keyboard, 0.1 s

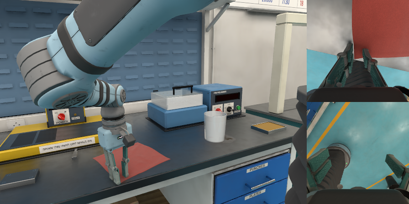R 834 95 411, 0 100 0, 93 0 -37, 120. L -110 320 517, 2 100 2, 77 -3 64, 22. Camera 339, -1 21 98, 100 4 0

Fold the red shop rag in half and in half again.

L> d1 f1 w1 x8
